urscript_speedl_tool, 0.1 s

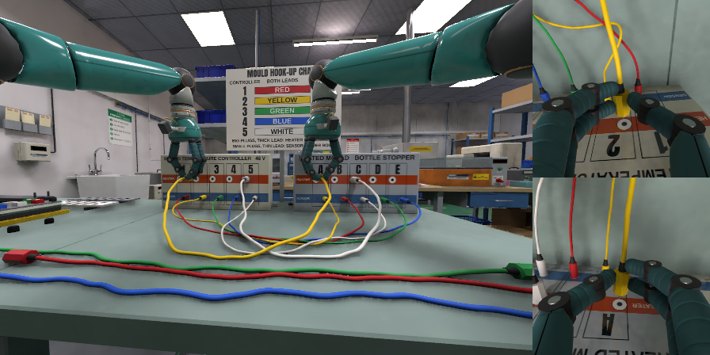R 140 14 457, 1 100 9, -100 1 -5, 9, tips 0 -14 145, 12 12 146, -12 14 147. L -218 14 492, 1 100 9, -97 -1 23, 9, tips 0 14 145, 12 -11 146, -12 -12 147. Base. Camera 126, 0 5 100, 100 0 0

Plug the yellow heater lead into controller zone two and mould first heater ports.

speedl(in_tool([-0.023, 0.001, 0.013, 0.00, 0.00, 0.00]), a=5) # right
rq_move(255) # right
set_thumb([0.000, 0.000, 0.000]) # right
set_index([0.000, 0.000, 0.000]) # right
set_middle([0.000, 0.000, 0.000]) # right
speedl(in_tool([-0.030, 0.006, 0.021, 0.00, 0.00, 0.00]), a=5) # left
rq_move(255) # left
set_thumb([0.000, 0.000, 0.000]) # left
set_index([0.000, 0.000, 0.000]) # left
set_middle([0.000, 0.000, 0.000]) # left
set_base([0.000, 0.000, 0.00])
